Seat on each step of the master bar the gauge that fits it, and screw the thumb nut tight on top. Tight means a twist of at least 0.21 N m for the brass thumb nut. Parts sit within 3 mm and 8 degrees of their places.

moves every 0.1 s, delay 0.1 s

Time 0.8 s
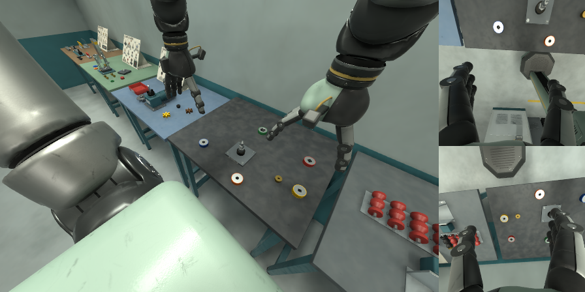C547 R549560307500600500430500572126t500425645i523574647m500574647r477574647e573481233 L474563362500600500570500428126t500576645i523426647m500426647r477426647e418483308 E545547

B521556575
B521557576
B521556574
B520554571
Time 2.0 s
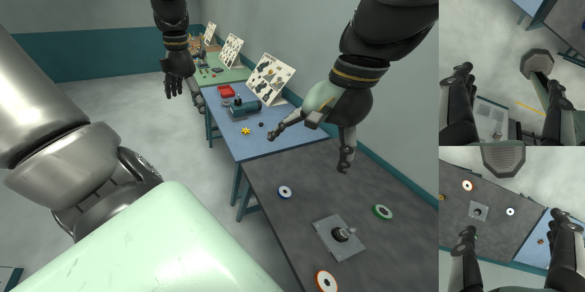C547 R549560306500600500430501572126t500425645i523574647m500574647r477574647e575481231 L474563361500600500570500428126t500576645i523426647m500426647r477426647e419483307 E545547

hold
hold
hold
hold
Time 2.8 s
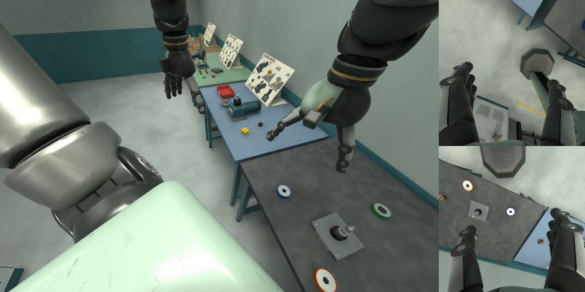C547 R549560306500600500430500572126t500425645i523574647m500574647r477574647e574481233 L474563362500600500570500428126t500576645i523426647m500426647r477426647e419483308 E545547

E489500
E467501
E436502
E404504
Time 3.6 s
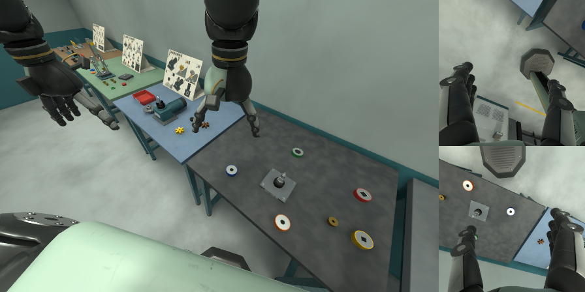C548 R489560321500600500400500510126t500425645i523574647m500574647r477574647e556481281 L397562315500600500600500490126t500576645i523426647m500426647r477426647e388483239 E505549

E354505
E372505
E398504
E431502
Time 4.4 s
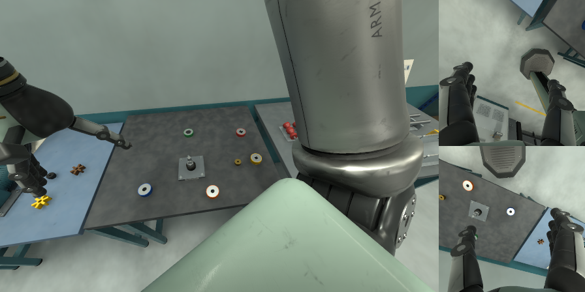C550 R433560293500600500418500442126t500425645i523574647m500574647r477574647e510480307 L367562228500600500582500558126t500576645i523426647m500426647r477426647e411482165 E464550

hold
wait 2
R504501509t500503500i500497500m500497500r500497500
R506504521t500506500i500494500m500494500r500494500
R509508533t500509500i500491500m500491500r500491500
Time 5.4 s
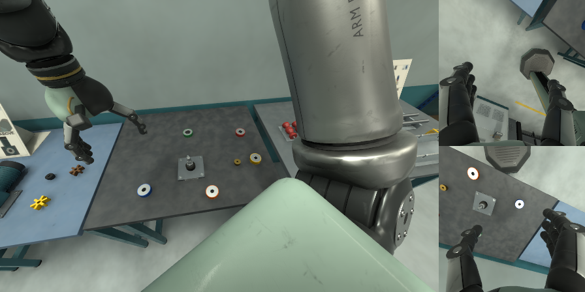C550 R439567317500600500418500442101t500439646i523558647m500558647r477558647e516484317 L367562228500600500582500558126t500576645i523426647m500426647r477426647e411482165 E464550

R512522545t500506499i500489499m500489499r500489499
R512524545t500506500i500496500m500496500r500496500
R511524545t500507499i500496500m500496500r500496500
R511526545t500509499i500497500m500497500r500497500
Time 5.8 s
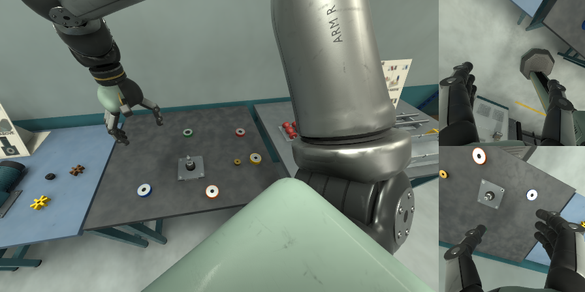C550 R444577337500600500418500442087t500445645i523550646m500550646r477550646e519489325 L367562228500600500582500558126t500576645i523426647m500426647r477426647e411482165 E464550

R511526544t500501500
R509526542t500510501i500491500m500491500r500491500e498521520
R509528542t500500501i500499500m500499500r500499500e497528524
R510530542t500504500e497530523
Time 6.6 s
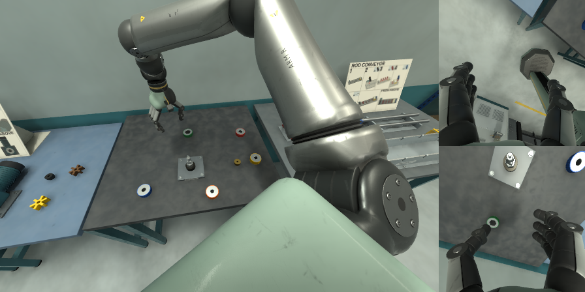C550 R452604374501600499418500442075t500453645i523546646m500546646r477546646e518511342 L367562228500600500582500558126t500576645i523426647m500426647r477426647e411482164 E464550

R509534538e492534513
R510536537e490537512
R509537536e488537509
R508537532e486538506
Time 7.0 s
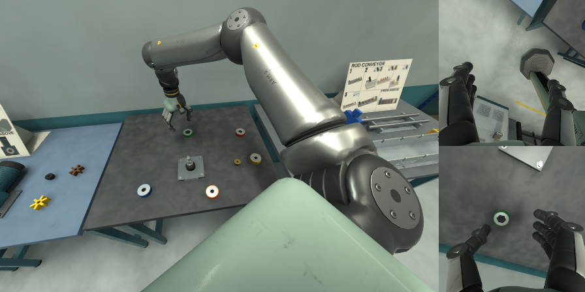C550 R455618389501600499418500442075t500453645i523546646m500546646r477546646e515523347 L367562228500600500582500558126t500576645i523426647m500426647r477426647e411482164 E464550

R507536527e484538502
R505528518e486531500
R503520510e490524499
R502509504e494513499
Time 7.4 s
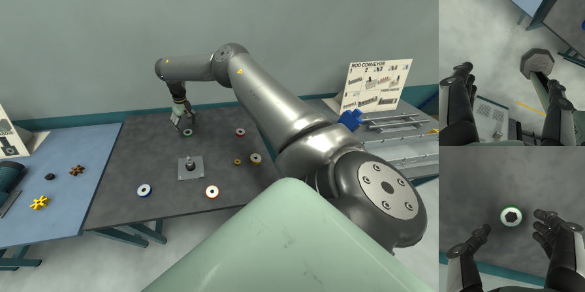C550 R458633400500600500418500442075t500453645i523546646m500546646r477546646e509540348 L367562228500600500582500558126t500576645i523426647m500426647r477426647e411482164 E464550

hold
hold
hold
hold
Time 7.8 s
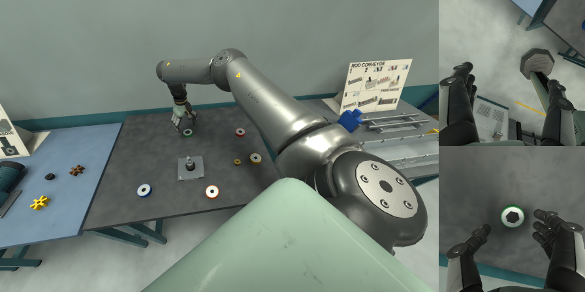C550 R458634400500600500418500442075t500453645i523546646m500546646r477546646e509541348 L367562228500600500582500558126t500576645i523426647m500426647r477426647e411482164 E464550

hold
hold
R502498498
hold
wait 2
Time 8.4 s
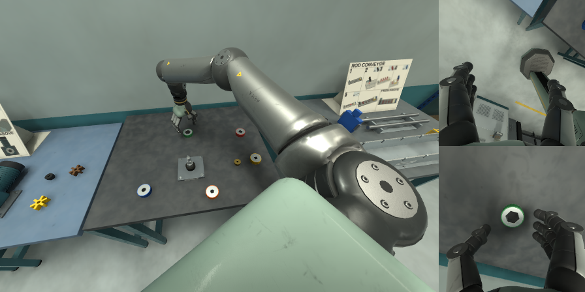C550 R458633400500600500418500442075t500453645i523546646m500546646r477546646e509540348 L367562228500600500582500558126t500576645i523426647m500426647r477426647e411482164 E464550

R501507498t500502499i500496500m500496500r500496500
R501515498t500504499
R501519498t500504500
R501518498i500498500m500498500r500498500
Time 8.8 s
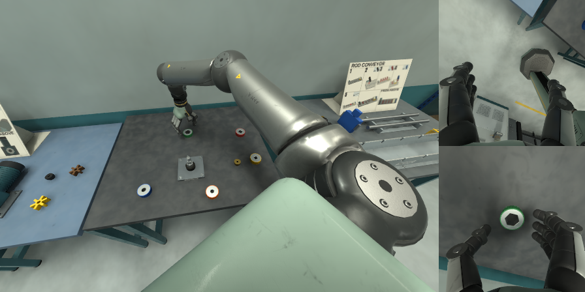C550 R458638400500600500418500442070t500455644i523543646m500543646r477543646e509544349 L367562228500600500582500558126t500576645i523426647m500426647r477426647e411482164 E464550

R501516498t500508500i500495500m500495500r500495500
R501513499t500501500i500498500m500498500r500498500
R502508499t500504500i500495500m500495500r500495500
Rt500505500i500494500m500494500r500494500
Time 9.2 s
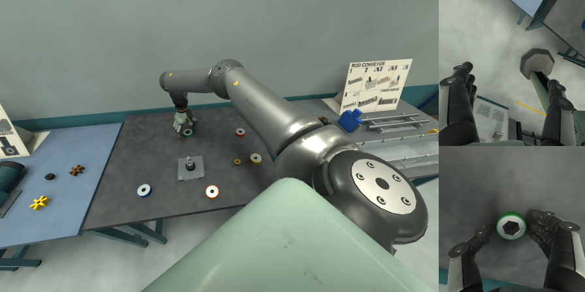C550 R458645399500600500418500442063t500459645i523540646m500540646r477540646e508548348 L367562228500600500582500558126t500576645i523426647m500426647r477426647e411482164 E464550

R502500499t500509500i500490500m500490500r500490500
R501501499t500503500i500499500m500499500r500499500
Rt500513497i500494499m500494499r500494499
Rt500523494i500490498m500489498r500490498
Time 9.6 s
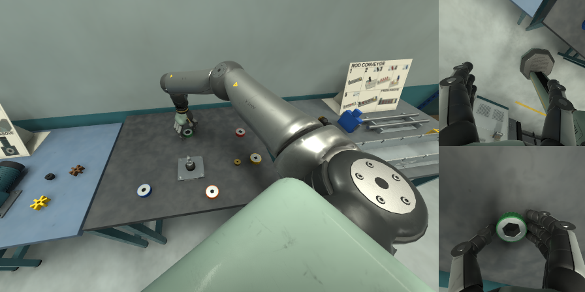C550 R458645400500600500418500442052t500464645i523534646m500534646r477534646e508548348 L367562228500600500582500558126t500576645i523426647m500426647r477426647e411482164 E464550

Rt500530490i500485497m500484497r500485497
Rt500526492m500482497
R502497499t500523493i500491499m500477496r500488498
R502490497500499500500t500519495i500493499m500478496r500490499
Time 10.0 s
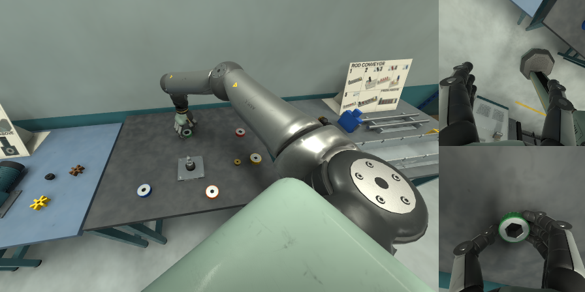C550 R458645399500600500418500442047t500471644i523526645m500536646r477528645e508548348 L367562228500600500582500558126t500576645i523426647m500426647r477426647e411482164 E464550

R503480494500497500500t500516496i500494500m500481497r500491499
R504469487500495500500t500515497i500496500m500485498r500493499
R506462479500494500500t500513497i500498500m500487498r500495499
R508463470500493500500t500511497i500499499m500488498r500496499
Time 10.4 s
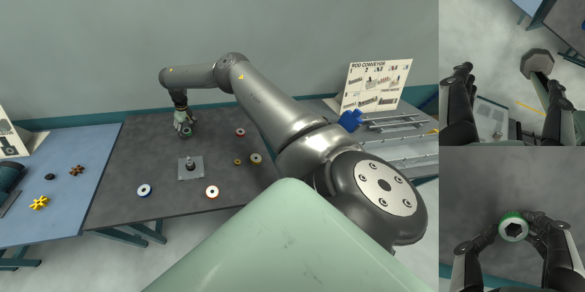C550 R458636395500600500422500438048t500469644i523526646m500535647r477527646e515538350 L367562228500600500582500558126t500576645i523426647m500426647r477426647e411482164 E464550

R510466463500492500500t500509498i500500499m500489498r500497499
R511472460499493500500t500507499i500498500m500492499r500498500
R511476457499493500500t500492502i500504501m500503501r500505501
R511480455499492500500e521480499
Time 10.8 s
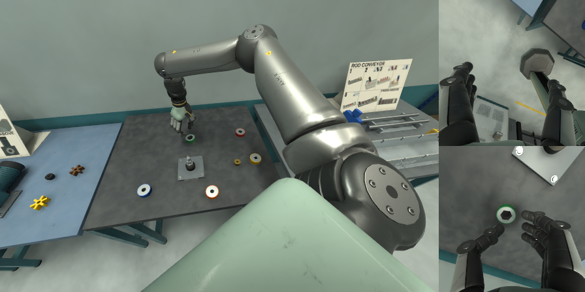C550 R462622379500600501429500430028t500478643i523525646m500524645r477524645e529527352 L367562228500600500582500558126t500576645i523426647m500426647r477426647e411482165 E464550

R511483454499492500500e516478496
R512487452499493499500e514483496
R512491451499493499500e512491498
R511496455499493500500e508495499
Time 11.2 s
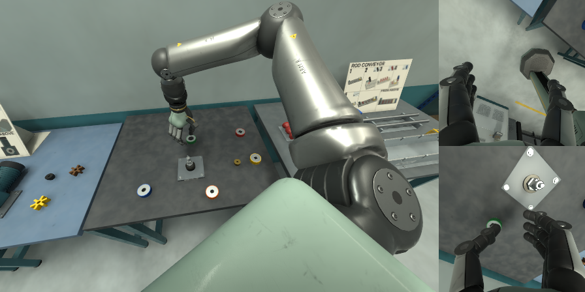C550 R466615359500600501438501422040t500470644i523528646m500528646r477529646e537520351 L367562228500600500582500558126t500576645i523426647m500426647r477426647e411482165 E464550

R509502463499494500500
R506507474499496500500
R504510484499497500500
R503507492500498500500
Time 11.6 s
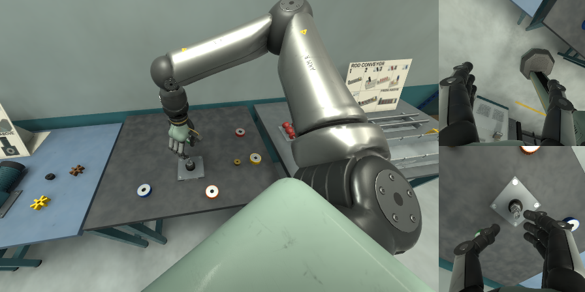C550 R469616345500600500444500417041t500470644i523528646m500528646r477529646e538520351 L367562228500600500582500558126t500576645i523426647m500426647r477426647e411482165 E464550

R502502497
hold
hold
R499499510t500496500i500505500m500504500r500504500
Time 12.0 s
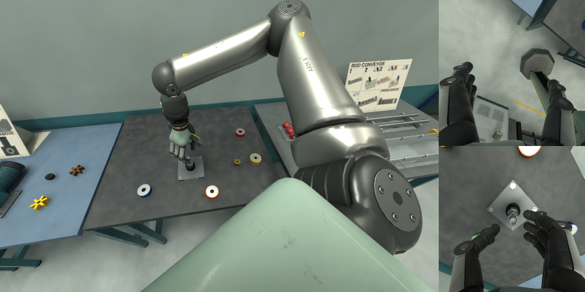C550 R469618343500600500445500416041t500470644i523528646m500528646r477529646e538520351 L367562228500600500582500558126t500576645i523426647m500426647r477426647e411482165 E464550

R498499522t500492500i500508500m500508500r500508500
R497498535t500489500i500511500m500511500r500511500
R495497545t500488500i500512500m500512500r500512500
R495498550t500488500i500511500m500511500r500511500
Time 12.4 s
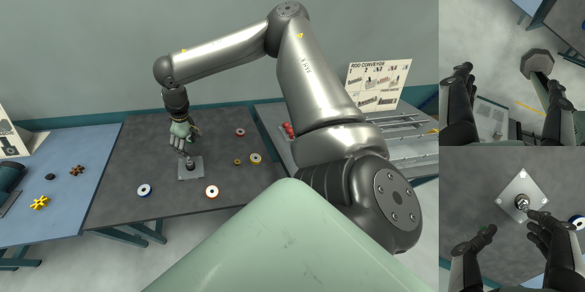C550 R467618358500600500445500416059t500461644i523538646m500538646r477538646e537522351 L367562228500600500582500558126t500576645i523426647m500426647r477426647e411482165 E464550

R495501551m500508500e484502498
R494507551
R494513546
R495524537
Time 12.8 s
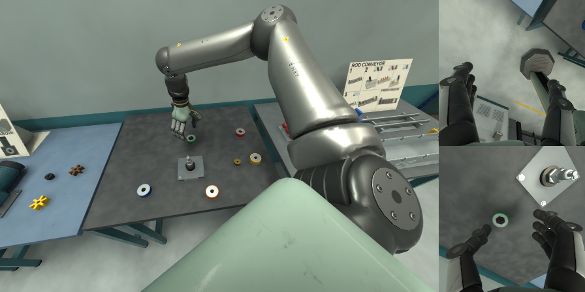C550 R465620380500600499445500416075t500453644i523545646m500546646r477545646e529524351 L367561228500600500582500558126t500576645i523426647m500426647r477426647e411482165 E464550

R498532526
R499529514
R500521505
R501511500
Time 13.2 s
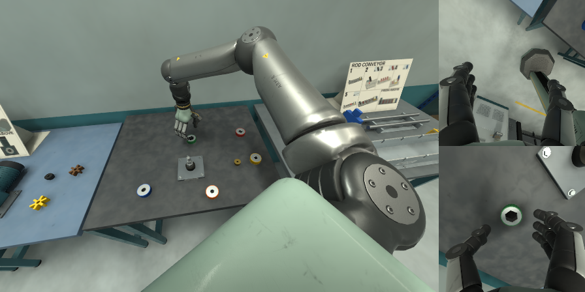C550 R464632387500600500445500416075t500453644i523545646m500546646r477545646e524531352 L367561228500600500582500558126t500576645i523426647m500426647r477426647e411482164 E464550

hold
hold
hold
R501507500t500503500i500498500m500498500r500498500
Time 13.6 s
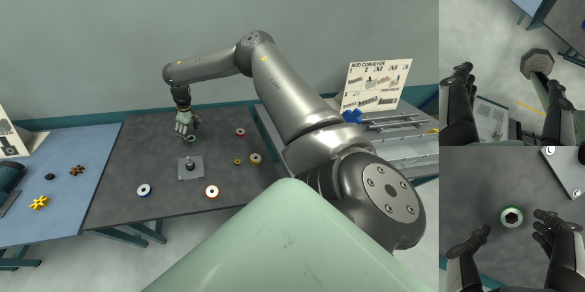C550 R464633388500600500445500416075t500453644i523545646m500546646r477545646e524533352 L367561228500600500582500558126t500576645i523426647m500426647r477426647e411482165 E464550

R501514499t500502500i500499500m500499500r500499500e496515502
R500517499t500509500i500496500m500496500r500496500
R501518500t500502500i500498500m500499500r500498500
R501515499t500503500m500498500
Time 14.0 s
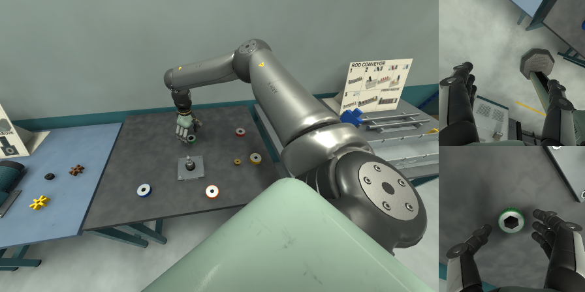C550 R463641388500600500445500416068t500458645i523543646m500543646r477543646e523538353 L367561228500600500582500558126t500576645i523426647m500426647r477426647e411482164 E464550

R501513499t500510500i500494500m500494500r500494500
R501507499t500501500i500498500m500498500r500498500
R501503499t500504500i500496500m500496500r500496500
Rt500504500i500494500m500495500r500494500
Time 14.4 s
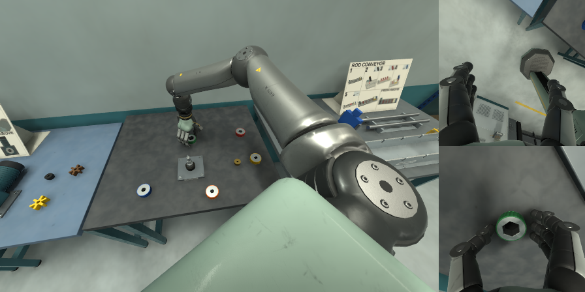C550 R463644388500600500445500416061t500461645i523540646m500540646r477540646e523541353 L367561228500600500582500558126t500576645i523426647m500426647r477426647e411482164 E464550

R501500499i500491500m500491500r500491500
Rt500505500i500495500m500490500r500495500
Rt500499500i500495500m500495500r500495500
Rt500501500i500499500m500499500r500499500
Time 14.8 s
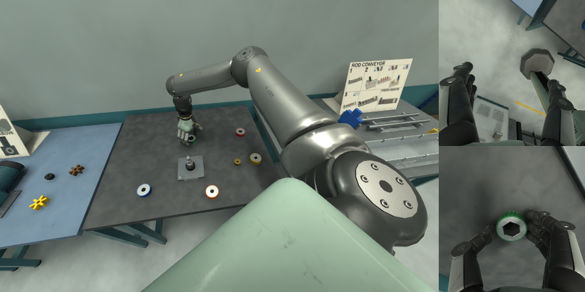C550 R463645387500600500445500416052t500463645i523532646m500533647r477532646e522541353 L367561228500600500582500558126t500576645i523426647m500426647r477426647e411482165 E464550

R501500500t500513498i500494499m500494499r500494499
Rt500525494i500489498m500489498r500489498
R501498499t500531490i500485497m500484497r500485497
R502490497500499500500t500525492i500490498m500482496r500490498
R503479495t500522493i500490498m500480496r500490498
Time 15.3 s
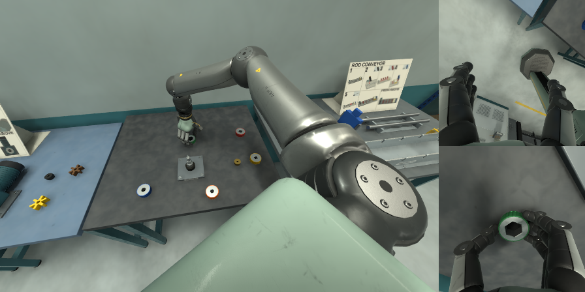C550 R464643387500600500446500416047t500470644i523527646m500536647r477527646e523540353 L367561228500600500582500558126t500576645i523426647m500426647r477426647e411482164 E464550

R503467488500498500500t500517495i500492498m500483497r500492498
R503459480500497500500t500514497i500494499m500485498r500494499
R503459472500496500500t500512497i500495499m500486498r500495499
R504462465500496500500t500511498i500496500m500487498r500496500
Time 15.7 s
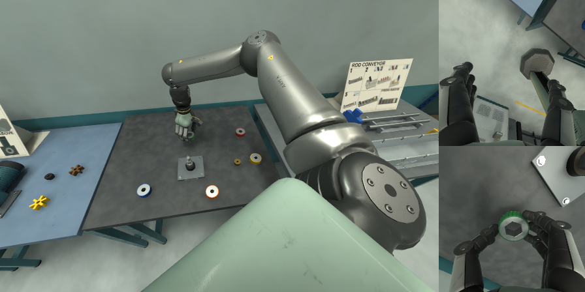C550 R464628379500600501449501414048t500469644i523527646m500535647r477526646e529530353 L367561228500600500582500558126t500576645i523426647m500426647r477426647e411482164 E464550

R505468460499497500500t500510498i500497500r500497500e514479497
R506472456499497500500t500509498e511479496
R506479454500496500500t500508498i500498499m500489498r500498499e508477494
R506484451500496500500e505480493
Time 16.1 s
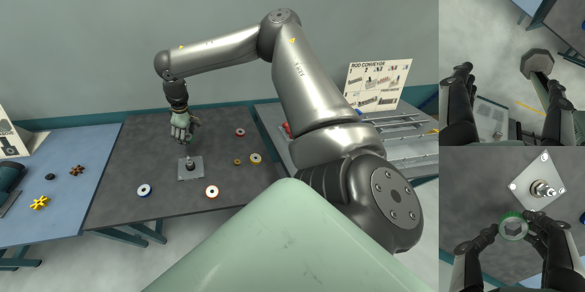C550 R466617360500600501454501411049t500469645i523527646m500535647r477527646e536521351 L367562228500600500582500558126t500576645i523426647m500426647r477426647e411482164 E464550

R507491455499497499500t500507499i500499500r500499500e503490496
R506498462499497499500m500487498e500498499
R504505474499498500500e498502501
R503510485499499500500e497505502
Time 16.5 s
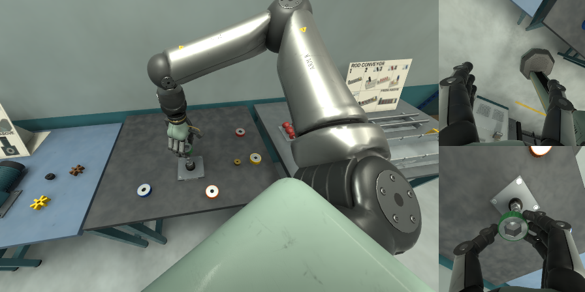C550 R468616344500600501458501409049t500468645i523527646m500535647r477527646e537518350 L367562228500600500582500558126t500576645i523426647m500426647r477426647e411482165 E464550

R502507494m500489498e498504501
Rm500491498
hold
Rt500507499
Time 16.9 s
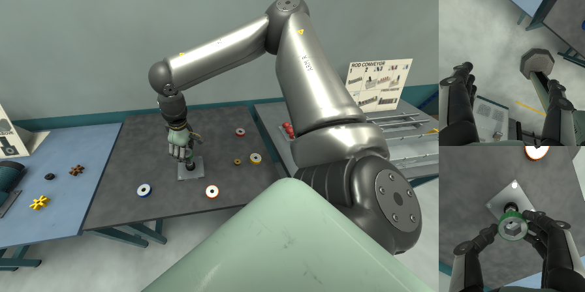C550 R468617342501600500458500409049t500468645i523527646m500535647r477527646e536519350 L367562228500600500582500558126t500576645i523426647m500426647r477426647e411482165 E464550

R501500500m500489499
R501504502499501501500r500500499
R501509504499502501500i500500499
R502514503m500491499
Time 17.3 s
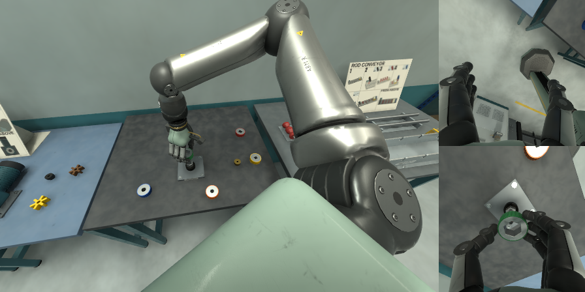C550 R468620344500600499457499410049t500467645i523527646m500534648r477527646e537521351 L367562228500600500582500558126t500576645i523426647m500426647r477426647e411482165 E464550

R502518500m500491498
R502520499t500508498m500489497r500499500
R501519499t500509498i500499500m500488497r500498500
R501516500t500510497i500498500
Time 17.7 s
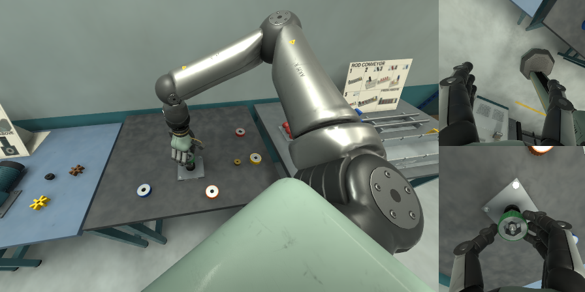C550 R468629344500600499457499410049t500468645i523527645m500534647r477527646e535526353 L367562228500600500582500558126t500576645i523426647m500426647r477426647e411482165 E464550

R501511500
R501509499m500487498
R501508499t500510498
R501508500r500498500
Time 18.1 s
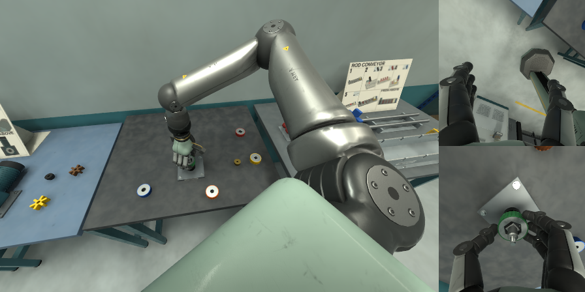C550 R468634344500600499457499410049t500468645i523526646m500534647r477527646e534529353 L367562228500600500582500558126t500576645i523426647m500426647r477426647e411482165 E464550

R501507500t500511498e496502500
R502507499
R501506499
R501504499
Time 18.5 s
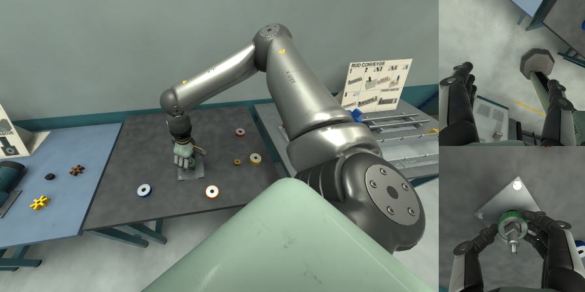C550 R468637344500600499457499410049t500468645i523526646m500534647r477527646e533531354 L367562228500600500582500558126t500576645i523426647m500426647r477426647e411482165 E464550

Rt500510498
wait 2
Rt500505499i500499500m500494499r500499500
R501500500500499500500t500501500i500500501m500500501r500500501
Rt500499500i500501500m500501500r500501500
R501500499501499500500i500501500r500501500
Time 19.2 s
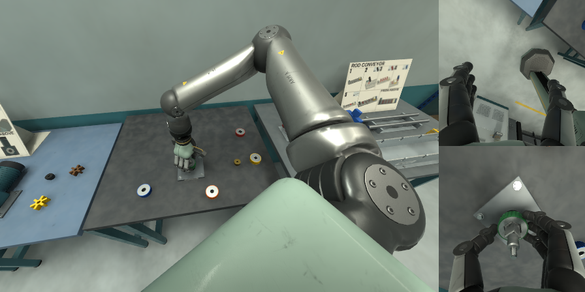C550 R468638344500600499457499410050t500467645i523527646m500535647r477527646e533531354 L367562228500600500582500558126t500576645i523426647m500426647r477426647e411482165 E464550

Rt500499500i500501500m500501500r500501500
R502498499500500500500t500499500i500502500m500501500r500502500
R502489500t500495500i500506500m500505500r500506500
R501479500t500490500i500511500m500507499r500511500
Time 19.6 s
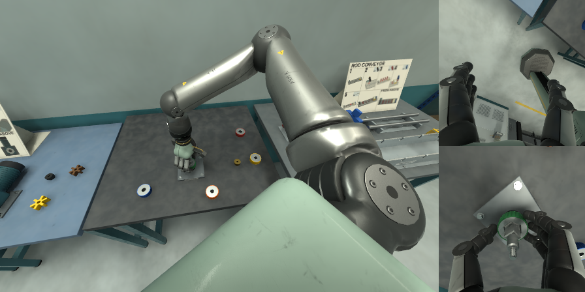C550 R468637344500600500458500409053t500466645i523528646m500537648r477528646e533530354 L367562228500600500582500558126t500576645i523426647m500426647r477426647e411482165 E464550

R502470500t500488500i500514500m500510499r500514500
R505464502t500489500i500514500m500510499r500514500
R513469511t500493500m500506500e516481496
R522476519m500502500r500505500e523486497
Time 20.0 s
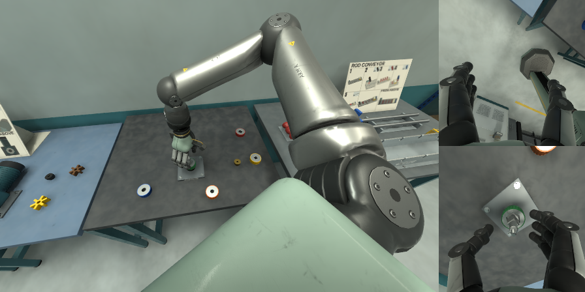C550 R470624345500600500458500409074t500455645i523543646m500547647r477543647e539522352 L367562228500600500582500558126t500576645i523426647m500426647r477426647e411482165 E464550

R530485526m500499500
R536490532500501499500m500498500
R539495535
R540498534
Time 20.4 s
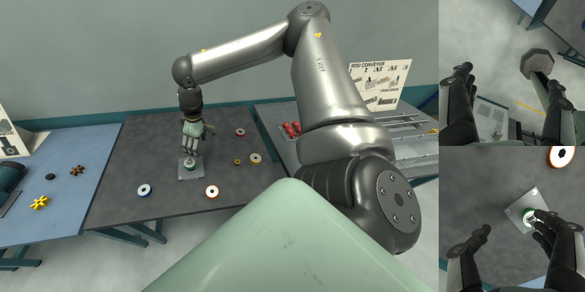C550 R483618357500600500457500410076t500453645i523546646m500547647r477546647e554522351 L367562228500600500582500558126t500576645i523426647m500426647r477426647e411482165 E464550

R539500533e532503496
R539501533501500500500e529503495
R539502533e526506496
R539504533e523507497
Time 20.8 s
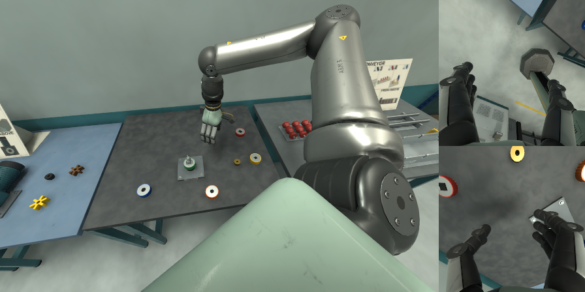C550 R500618372500600500457500410076t500452645i523546646m500546647r477546647e568524349 L367561228500600500582500558126t500576645i523426647m500426647r477426647e411482165 E464550

R538507532
R537509532
R537511531
R537513531
